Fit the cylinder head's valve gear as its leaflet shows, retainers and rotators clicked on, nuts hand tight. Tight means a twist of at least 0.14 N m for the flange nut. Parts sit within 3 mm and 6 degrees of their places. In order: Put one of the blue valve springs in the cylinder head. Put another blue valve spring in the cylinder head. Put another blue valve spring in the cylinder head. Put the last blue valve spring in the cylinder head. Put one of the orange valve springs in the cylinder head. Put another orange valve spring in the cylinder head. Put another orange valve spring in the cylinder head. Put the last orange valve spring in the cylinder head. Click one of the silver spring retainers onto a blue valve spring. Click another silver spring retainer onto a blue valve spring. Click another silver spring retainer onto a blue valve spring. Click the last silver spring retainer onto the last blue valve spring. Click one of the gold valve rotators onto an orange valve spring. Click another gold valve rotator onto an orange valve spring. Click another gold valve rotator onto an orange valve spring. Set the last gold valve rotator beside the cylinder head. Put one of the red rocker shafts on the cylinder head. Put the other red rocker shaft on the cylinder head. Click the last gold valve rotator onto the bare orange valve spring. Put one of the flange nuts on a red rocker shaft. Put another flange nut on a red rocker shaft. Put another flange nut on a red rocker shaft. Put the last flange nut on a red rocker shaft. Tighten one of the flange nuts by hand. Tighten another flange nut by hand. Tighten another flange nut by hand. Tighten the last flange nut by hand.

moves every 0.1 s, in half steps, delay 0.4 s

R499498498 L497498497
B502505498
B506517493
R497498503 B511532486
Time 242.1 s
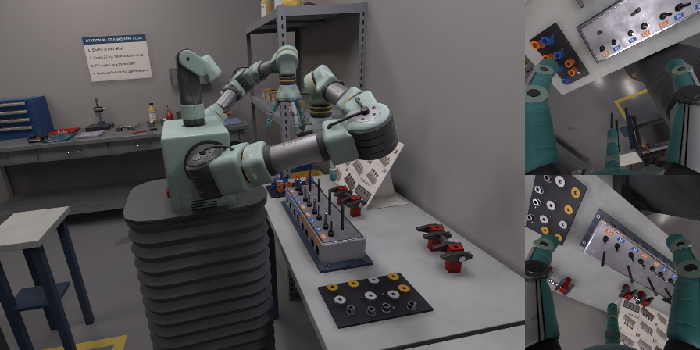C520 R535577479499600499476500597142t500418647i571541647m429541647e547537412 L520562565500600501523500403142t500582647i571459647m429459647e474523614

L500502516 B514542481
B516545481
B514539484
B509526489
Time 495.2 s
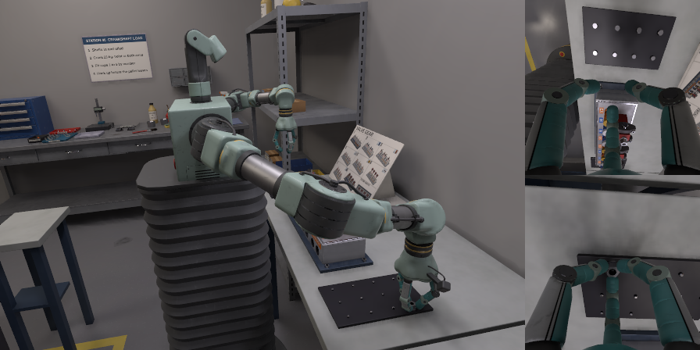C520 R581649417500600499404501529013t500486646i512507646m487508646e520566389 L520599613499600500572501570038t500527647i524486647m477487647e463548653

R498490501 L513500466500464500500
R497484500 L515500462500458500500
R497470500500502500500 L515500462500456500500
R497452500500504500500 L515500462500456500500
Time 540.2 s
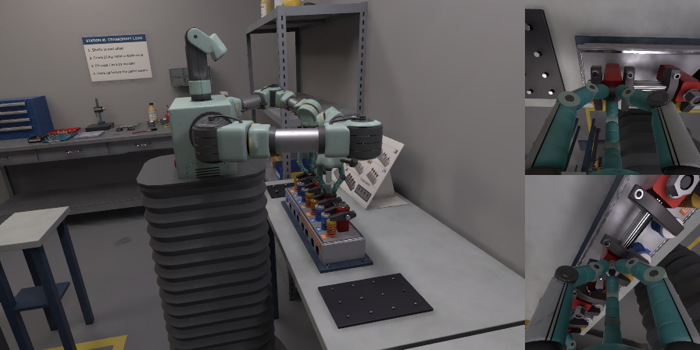C520 R549610513500600499400500495011t500487646i511506647m488507646e552550443 L540611568500600501552501414010t500513646i512493646m489493646e507540629

R497496497500562500500t500526483i467483472m528479474 L497496497500562500500
R497496497500552500500i466484472 L497496497500552500500t500478487i475514482m528515479
R496496495500544500500i465485472m526477475 L497496497502544499500t500480488i476514483m527514480
R496496495500528500500 L496496498502528499500t500481489i478513485m526513482
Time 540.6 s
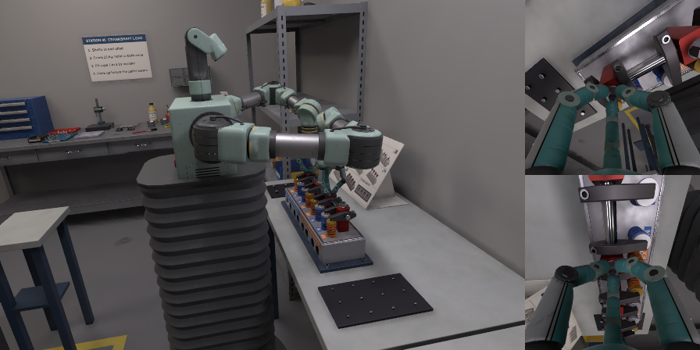C520 R549611514500600499413500549011t500487646i513504647m490509646e552555443 L540611568501600500500500400011t500513646i511493646m489493647e507537629

Rt501525484i464487472m524475476
L497496497500502500500t500480488i477514483m527514480
Rt501525484i463488472m523474476 Lt500477486i474515480m530516477
Lt500481489i478513485m525513482
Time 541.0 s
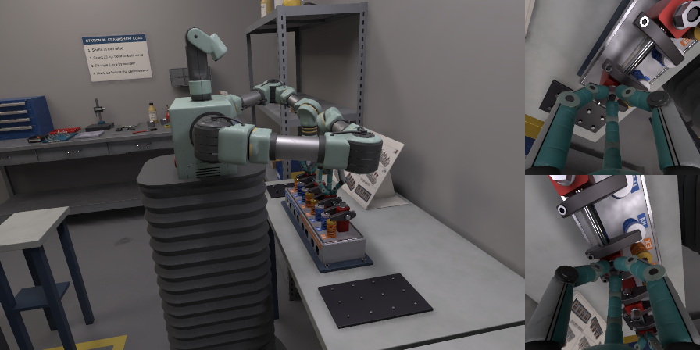C520 R549611514500600499430501572011t500487646i514503647m492510645e552557444 L540611568501600501472501404011t500513646i511492646m489493647e507536628

Rt501525484i463489472m523473476
hold
Rt501525484i462490472m522472476
Rt501525484
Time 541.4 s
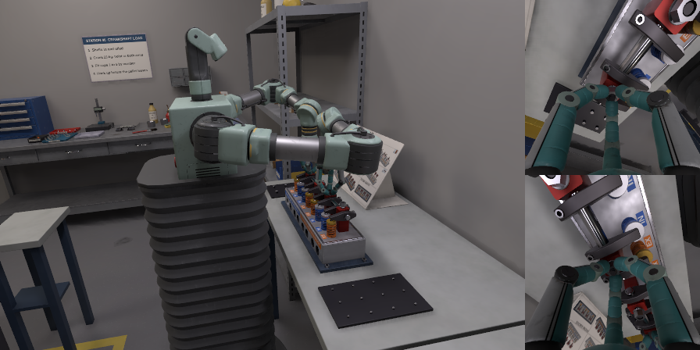C520 R549611514500600499431501572011t500487646i514503647m491510645e552557444 L540611568501600501471501404011t500513646i512493646m489492647e507535628

Rt501525484
Rt502526484i462490472m522472476
Rt502526484m522471475
Rt502526484i462491471
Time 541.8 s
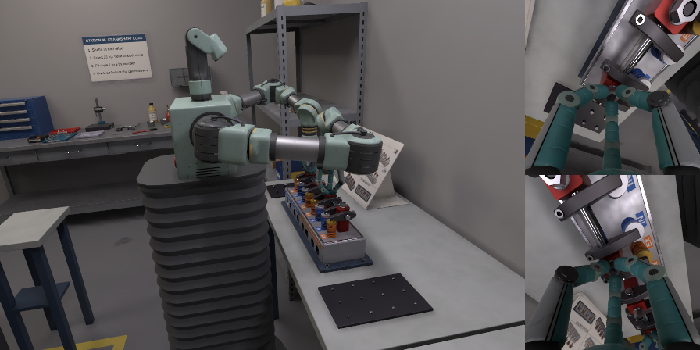C520 R549611514500600499431501572011t500487646i513504647m491509645e552557444 L540611568501600501471501404011t500513646i512493646m489492647e507536628

Rt502526484m522471475
Rt502526484i462491471 L497496497500506500500
Rt502526484m522470475 L497496497500518500500
Rt502526484i461491471 L497496497500528500500
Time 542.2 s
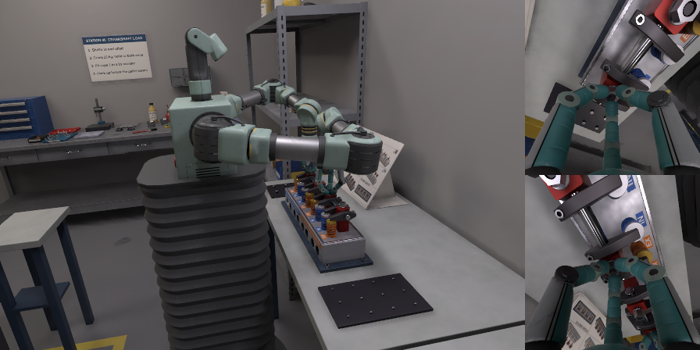C520 R549611514500600499431501572011t500487646i513504647m490509645e552557444 L540611568501600501471501404011t500513646i512493646m489492647e507536628

Rt502526483 L497496497500534500500
Rt502526483 L497496497500534500500
Rt502526484 L497494497500534500500
Rt502526484m522470474 L496494495500526500500
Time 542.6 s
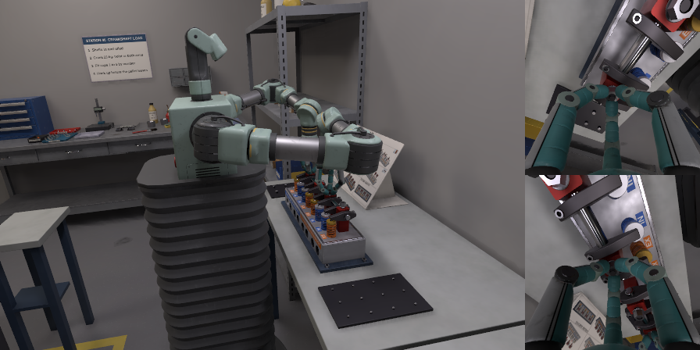C520 R549611514500600499431501572011t500487646i513505647m490508646e552557444 L540611568501600500463501407011t500513646i511493646m489492647e507535628

Rt502526484i461491471 L496494495500516500500
Rt502526484
Rt502526484m522470474 Lt500479487i476515482m529515478
Rt502526484i461491471 Lt500476485i473517479m532516475
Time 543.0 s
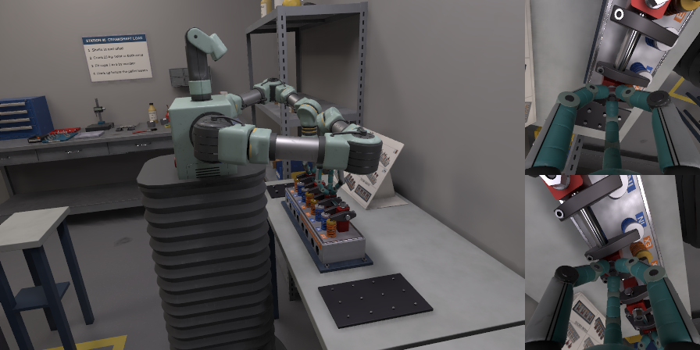C520 R549611514500600499430500572011t500487646i512505647m489508646e552557443 L540611568500600500445500416011t500513646i511492646m489493647e507534628

Rt502526484 Lt500474483i471519476m534518471
Rt502526484i461492471m523470474 L497494497500506500500
Rt502526484 L497494497500518500500
Rt502526484 L497494497500528500500
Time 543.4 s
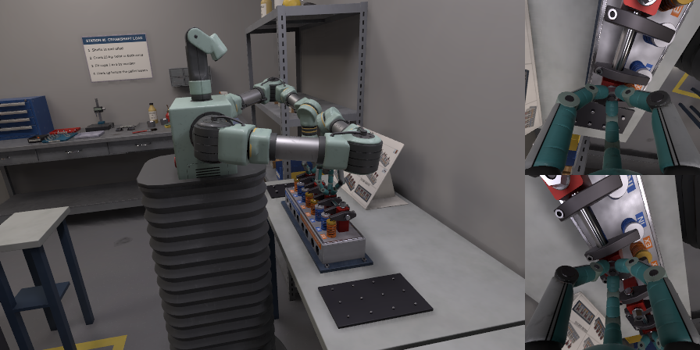C520 R549611514500600499430501572011t500487646i512505647m489507646e552557443 L540611568500600500443500418010t500512646i511492646m489492647e507534628

Rt502526484 L497494497502532499500
Rt502526484 L499494498500534500500
Rt502526484 L500494497500534500500
Rt502526484 L500494497500528500500
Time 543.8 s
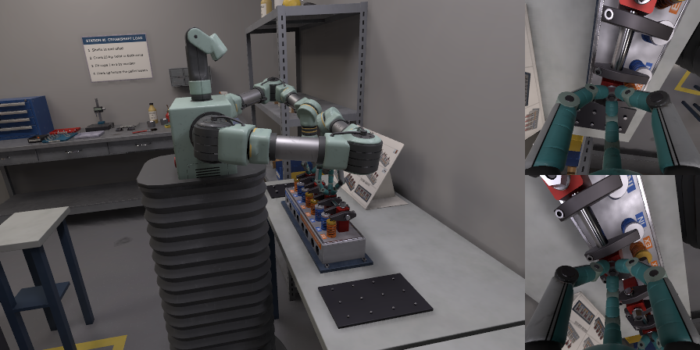C520 R549611514500600499430501572011t500487646i512506647m488507646e552557443 L540611568500600500436500423010t500512646i511492646m489492647e507533628

Rt502526484m523470473 Lm535516472
Rt502526484
Rt503526484
Rt503526484
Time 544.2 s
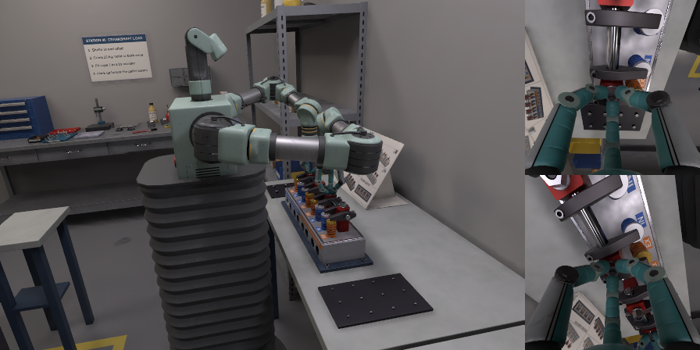C520 R549611514500600499430500572011t500487646i512506647m488507646e552557443 L540611568500600500422500437010t500512646i510491646m488494647e507532627

Rt502526484 Li473521477m536515471
Rt502526484m525472474 L499494498499508498500
Rt502526483 L497494497499518498500
Rt502526483 L497494497500528500500
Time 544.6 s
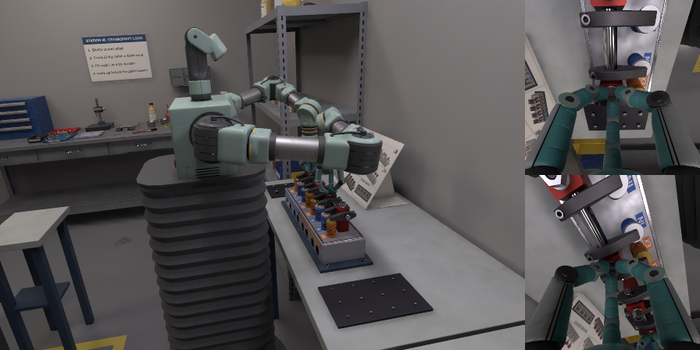C520 R549611513500600499430500572011t500487646i511507647m487505646e552557443 L540611568500600500421500439010t500512646i510491646m488494647e507532627

Rt502526483m526473473 L499496498500532500500
Rt502526484 L499496498500528500500i474522477m537514471
Rt502525484
Rt502525484i463490471
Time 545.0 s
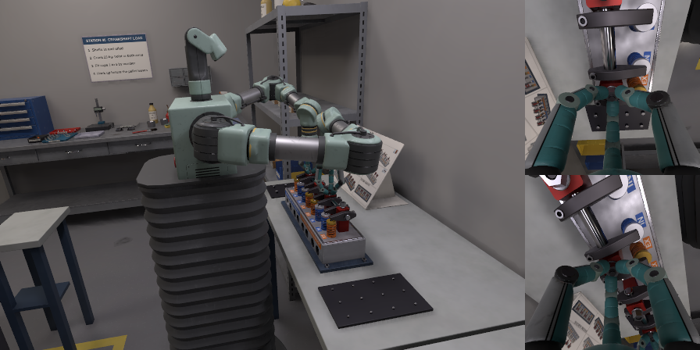C520 R549611513500600499430500572011t500487646i511507647m487505646e552557443 L540611568501600500416501446010t500512646i510491646m488494647e507532627

Rt502525484
Rt502525484 L500496497500502500500
Rt502525484m526474474
Rt502525484 Li475523477m538512471
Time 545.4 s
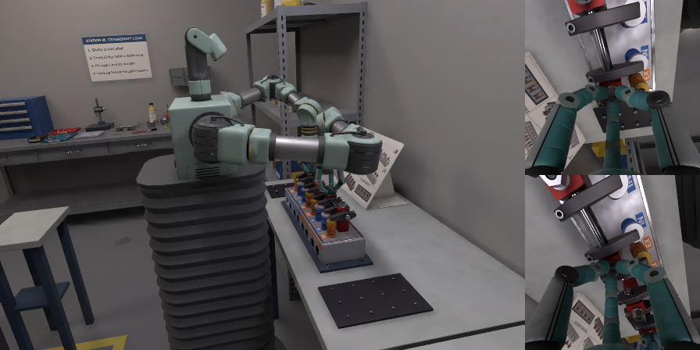C520 R549611513500600499430500572011t500487646i511507646m487505646e552557443 L540611568501600500410500456010t500512646i510491646m488494647e507531627

Rt502526484
Rt501514493i480492488m516488489 L499494498t500486492i486512490m521508488
R497494497t500499500i499500500m501500500 Lt500501500i499500500m500501500
R499490498500482500500t500498500i501501500m499500500 L499490498500476500500t500501500i501499500m499499500
R497488500500442500500t500497500i501502500m497500500 L497486497500430500500t500502500i502499500m499498500
R499482498500406500500t500497499i502502499m497500499 L497482497500386500500t500502499i503498499m498498499
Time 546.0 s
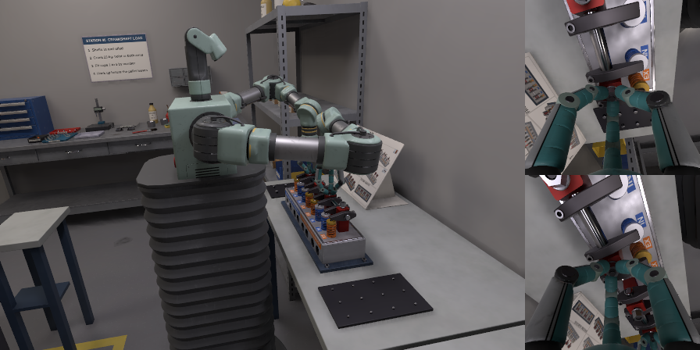C520 R549611513500600499430500572011t500487646i511507647m487506646e552557443 L540611568500600500410500457011t500513646i510491646m487494647e507531627

R497478497500388500500t500493500i507504499m494503500 L496478498500366500500t500507500i507497500m494496499
R499472493500384500500m495504500 L496474495500362500500i508498500
R498470486500382500500 L498470488500362500500t500505501m496497500
R499474474500382500500t500498500i502501500m499502500 L499476477500360500500
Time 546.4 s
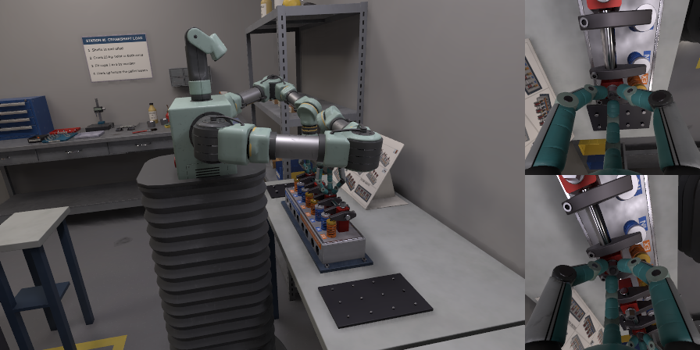C520 R549609513500600499413500549018t500484646i514509647m484507646e552553444 L540609568501600500430500428016t500516646i512490646m485492647e507532628

R502484462500382500500e492468462 L503484463500360500500t500501500
R503494453500384500500 L505494454500360500500t500501500
R506500451500384500500 L507498447500360500500
R507498450500384500500 L507498447500360500500
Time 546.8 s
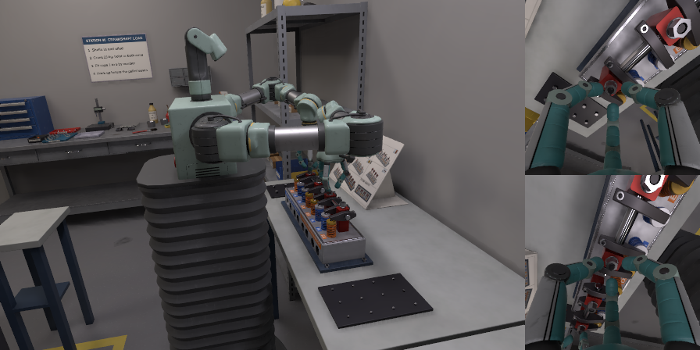C520 R549604511501600499402501478030t500478646i520512646m480511646e552544441 L540605567501600500509500400030t500522647i519488646m480489647e507534628

R507498450500382500500 L507496450500360500500
R506498451500382500500 L506498451500360500500
R504498452500382500500 L506498451500362500500
R505498454500382500500 L506498451500362500500
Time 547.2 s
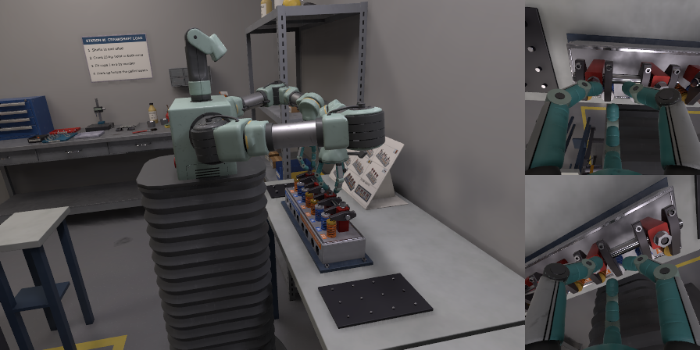C520 R551604503501600500441500419031t500477646i520512646m480511646e550539434 L542604558500600500582500442031t500523647i520488646m479489647e513539622

R504496452500384500500 L506496451500360500500
R505498454500384500500 L505498454500360500500
R504502458500384500500 L504502458500360500500
R504508468500382500500 L504508468500360500500
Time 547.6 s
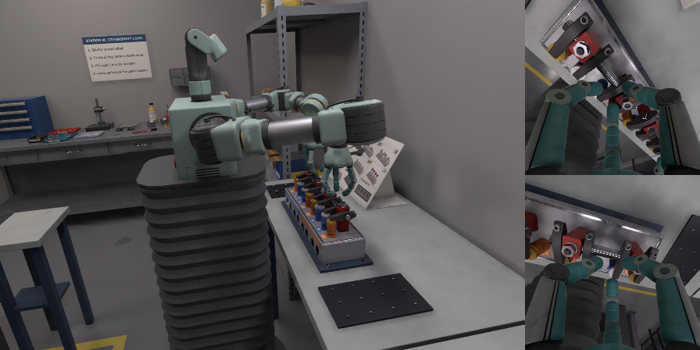C520 R552604494501600501510501401031t500477646i520512646m480511646e546534425 L543604550499600500597500524031t500523647i520488646m479489647e519546615

R502512480500382500500 L500514479500360500500
R499516490500382500500 L498518488500360500500
R500516497499382498500 L497518497499362498500
R499514498499382498500 L496516501499362498500
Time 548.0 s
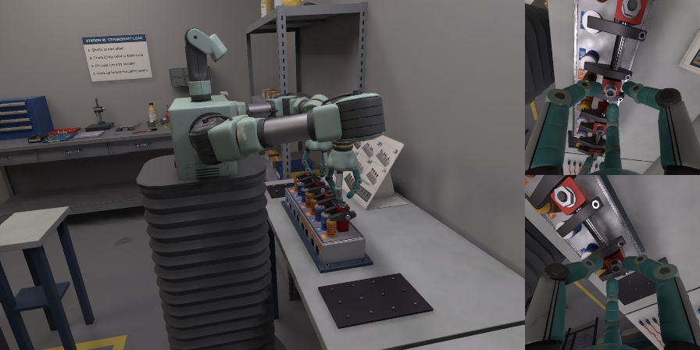C520 R554605487500600501574501432031t500477646i520512646m480511646e543530419 L545605542499600500544500590031t500523647i520488646m479489647e523553608

R497512500499382498500 L496512501500362500500
R496508501500406500500 L496508501500386500500
R496504501500444500500 L497504500500432500500
hold
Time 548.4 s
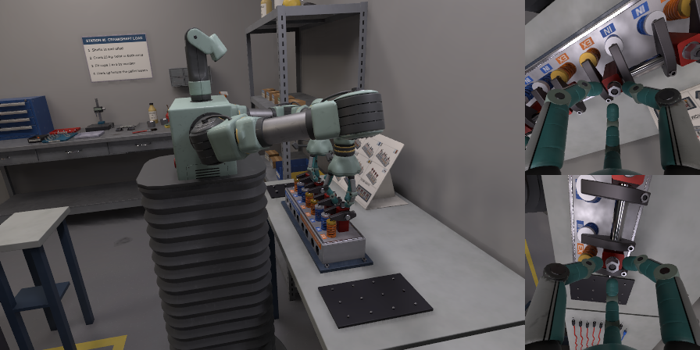C520 R554608485500600501600500499031t500477646i520512646m480511646e543529419 L545608541500600499460501592031t500523647i520488646m479489647e523563606

hold
hold
hold
hold
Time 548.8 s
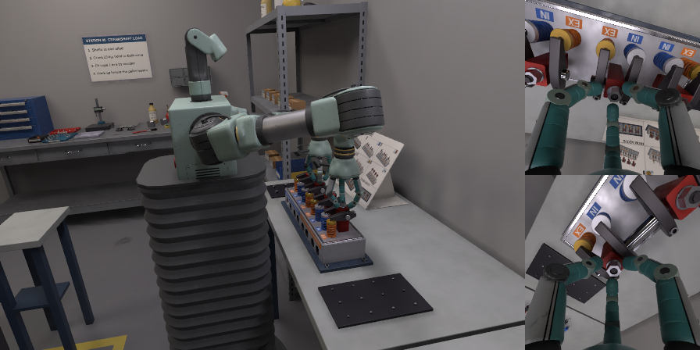C520 R554610485499600501591500541031t500477646i520512646m480511646e543528419 L544610540500600499420501560031t500523647i520488646m479489647e523568605

L497498503
R497498503 L497498505
hold
L497498503
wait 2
R497498503500502500500t500508500i493496500m507496500 Lt500491500i494504500m508504500
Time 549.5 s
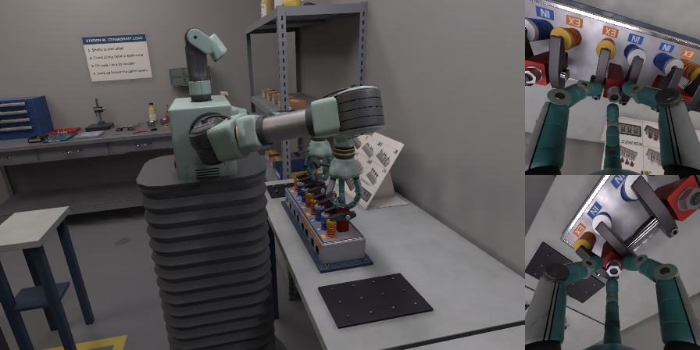C520 R554610486499600501591500541031t500477646i520512646m480511646e543528420 L544610541500600499420501560031t500523647i520488646m479489647e522568605

R497498503500510500500t500511500i490494500m510495500 L497496500500510500500t500488500i491506500m511506500
R497498503500548500500t500508500i493495500m508496500 L496496501502550499500t500492500i491506500
R498496501500588500500t500504498i494496497m506497497 L497498503502594499500t500499499i496503500
R497496500500618500500t500508495i489494493m511494493 L498498501500624500500t500497498i500501499m503502498
R497496500500626500500t500514492i482491488m517489488 L498498501500634500500t500491496i493505495m510505494
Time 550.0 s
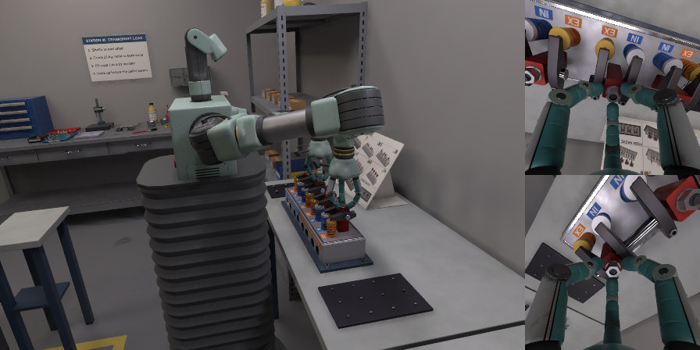C520 R554610486499600501592500539019t500483646i515509647m484509647e543528420 L544610541500600499421501561019t500516647i516490646m485491647e522568605

R496496501500628500500m516489490 L497498500500636500500t500486494i486509491m517508490
R496494501500630500500i483492490m515490490 L496498501500636500500t500483492i482512488m520510487
R497494503500630500500 L496496501500636500500
R498494501500630500500 L496496501500634500500
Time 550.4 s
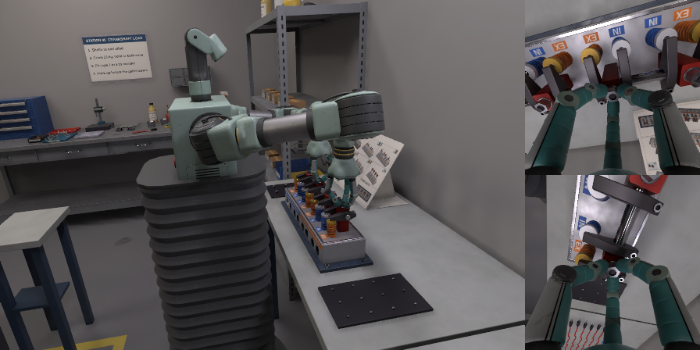C520 R554610486500600501598501478012t500486646i513506646m489507645e543531419 L544610541500600500475500597013t500515647i513492646m487494647e523562607

R498496501500628500500m515489490 L496496501500634500500
R497496500500628500500 L496496501500636500500
R496496501499628498500 L496496501500636500500
R496496501499630498500 L496496501500636500500
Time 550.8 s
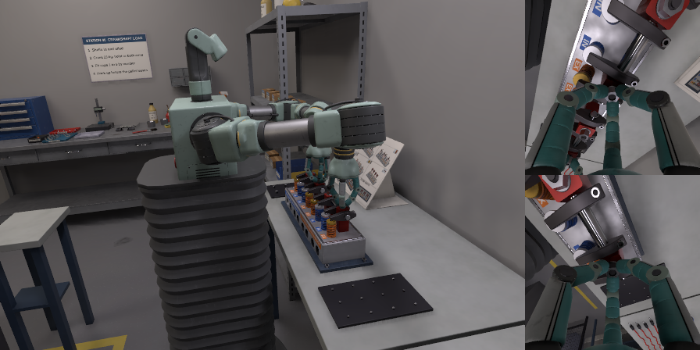C520 R554610486500600501552501415012t500486645i512507645m488507645e544536418 L545610541500600500556500583011t500513646i512492646m488494646e523554608

R497494503500630500500 L497496500500636500500
R497494500500630500500 L497496500500636500500
R497494500500628500500 L497496500500636500500
R497496500500628500500 L497496500500636500500
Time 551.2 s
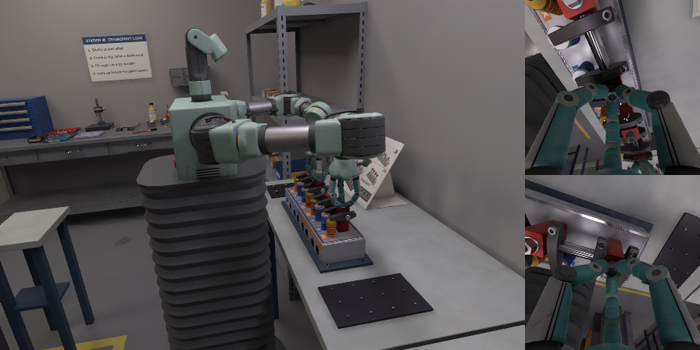C520 R554610486501600500475500403012t500486645i512507645m488507645e544541417 L545610541500600500599500513011t500513646i512493646m488494646e523547608

R497494500500628500500 L497496500500636500500
R497494500500630500500 L497498500500636500500
R497494500500630500500 L498498501500636500500
R497494500500630500500 L498496501500636500500
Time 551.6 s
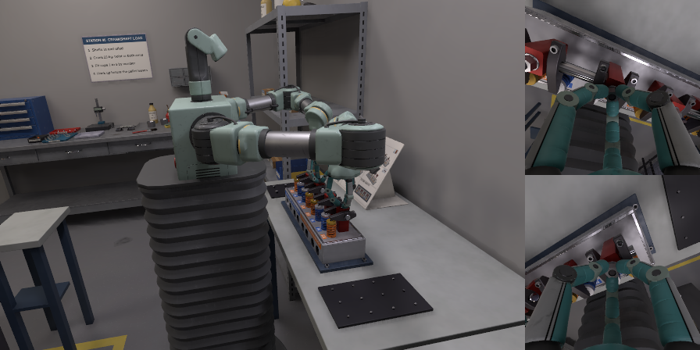C520 R554610486501600500413500450012t500486645i512507645m488507645e544546416 L545610541500600501576501435011t500513646i512492646m488493646e523540607

R497494500500628500500 L498496501500634500500
R498494501500628500500 L497496500499634498500
R498494501500628500500 L497498500499636498500
R498494501500630500500 L497496500500636500500m520509488
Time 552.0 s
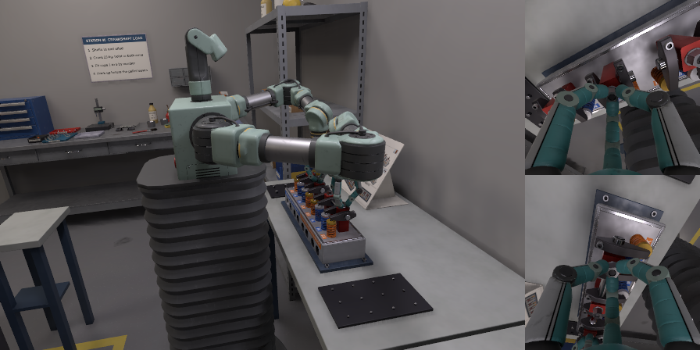C520 R553610486500600500404500528012t500486645i512507645m488507646e544552416 L544610541500600501502501400011t500513646i512492646m488493646e523534606

R498494501500630500500 L497496500500636500500
R498496501500628500500 L497496500500636500500
R498496501500628500500 L497496500500636500500
R498496501500622500500 L497496500500628500500
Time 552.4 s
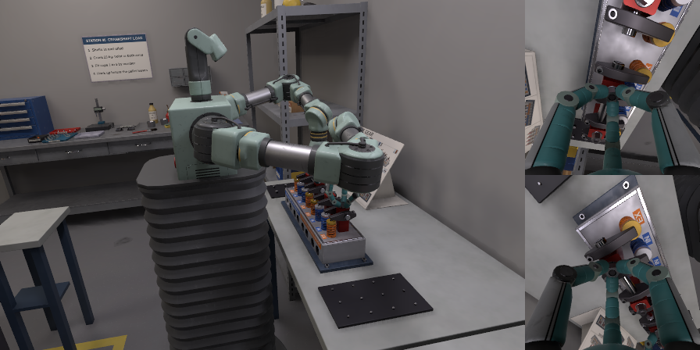C520 R554610486500600500453500588012t500486645i512507645m488507646e543558417 L544610541501600500427501432011t500513646i512492646m488493646e523529605

R497496500500584500500 L497496500500590500500
R497496500500542500500
Rt500511494i487493492m512491492
Rt500509495i490495494m509492494 Lt500488494i485511490m517508490
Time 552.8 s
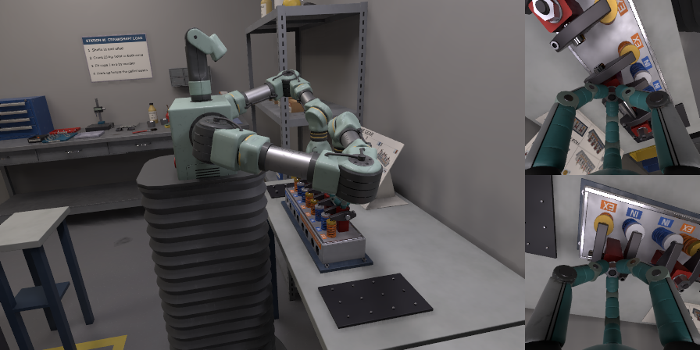C520 R554610486499600500530500595012t500486646i512507645m488506645e543565418 L544610541500600500400500508011t500513646i512492646m488493647e523525603

Lt500490495i487509492m514507492
hold
hold
R497494500 L496496498
